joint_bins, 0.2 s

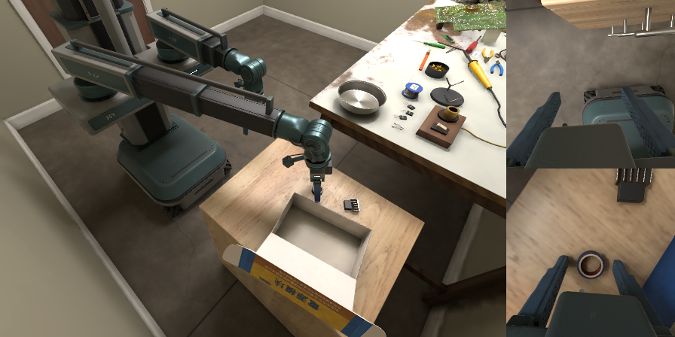R joints -16 200 207 4 -79 -18, 867 83 16, 17 11 -98, 56 -83 0, 59. L joints 0 31 31 0 -90 0, 513 168 11, 0 0 -100, 0 -100 0, 80. Torso joints 360. Camera 991 -359 674, -41 44 -80, 74 67 0

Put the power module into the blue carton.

128 128 128 128 128 128 222 128 128 128 128 128 128 255 128
